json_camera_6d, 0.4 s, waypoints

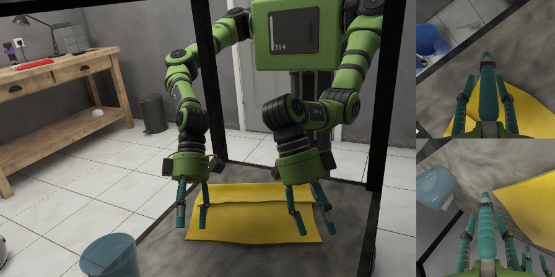R -43 179 631, -3 96 -29, 34 29 90, 48. L 215 167 573, 30 95 -7, -69 16 -71, 54. Camera 1172, -14 -90 -42
{"right": {"position": [-0.043, 0.179, 0.631], "rotation": [-0.941, 0.068, 0.331, 0.336, 0.289, 0.897], "gripper": 0.048}, "left": {"position": [0.215, 0.167, 0.573], "rotation": [0.664, -0.261, -0.700, -0.686, 0.161, -0.710], "gripper": 0.054}}

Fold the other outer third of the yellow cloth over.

{"right": {"position": [-0.042, 0.201, 0.643], "rotation": [-0.939, 0.064, 0.338, 0.342, 0.289, 0.894], "gripper": 0.049}, "left": {"position": [0.217, 0.189, 0.586], "rotation": [0.739, -0.315, -0.596, -0.569, 0.183, -0.802], "gripper": 0.054}}
